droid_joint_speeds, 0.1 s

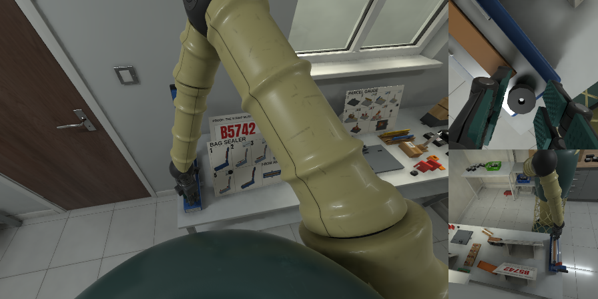R joints 124 -17 29 119 -73 -15 156, 501 94 106, 0 0 -100, -81 -59 0, 36. Torso joints 802. Base. Head -8 49. Camera 127 -10 847, 65 -9 -76, -13 -99 0

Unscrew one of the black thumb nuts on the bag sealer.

[0.05, -0.07, -0.06, 0.03, -0.05, 0.17, 0.13, 0.68, 0.001, 0.000, 0.000, 0.00, 0.00, 0.00]
